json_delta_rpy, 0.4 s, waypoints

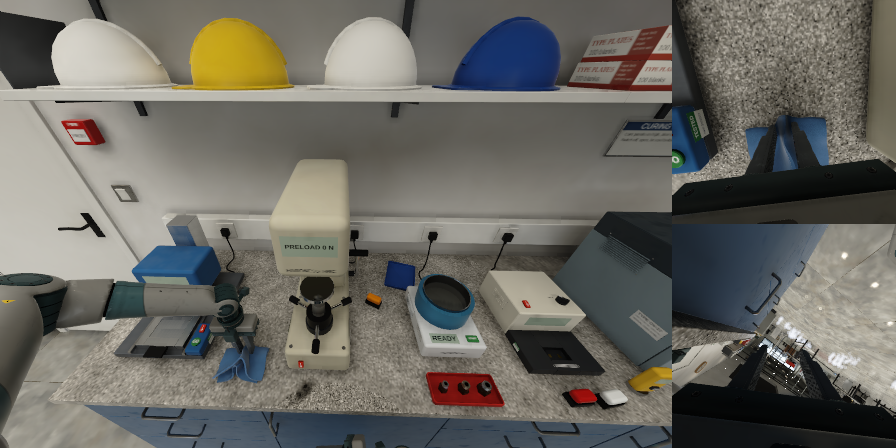R 257 88 799, 0 96 -27, -87 -13 -48, 60. L 523 320 880, -1 -1 -100, 3 -100 1, 28. Camera 142 4 1659, 83 2 -56, 3 -100 0

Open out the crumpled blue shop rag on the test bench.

{"right": {"position": {"x": 0.2, "y": -0.3, "z": -0.3}}, "left": {"position": {"x": -0.9, "y": 0.9, "z": -1.0}, "rotation": {"roll": 0.7, "pitch": -0.3, "yaw": 0.0}, "grip": 0.17}}
